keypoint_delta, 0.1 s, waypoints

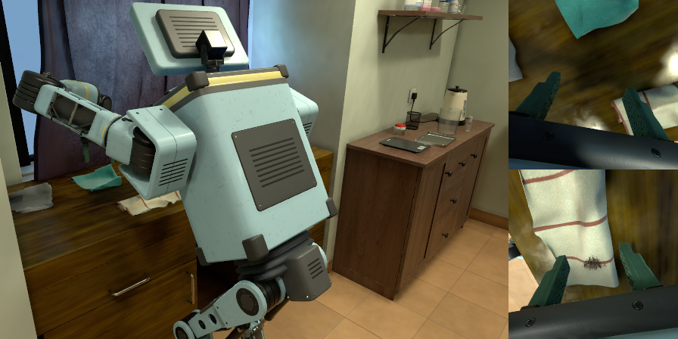R -323 551 1362, 1 100 0, -73 0 68, 61. L -533 489 1333, -10 99 12, 99 8 15, 76. Base. Camera 1399, 1 36 93, 100 -4 0

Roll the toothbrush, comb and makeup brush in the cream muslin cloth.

R507501507511500490490500510 L509508495506500487504502504 B500500500
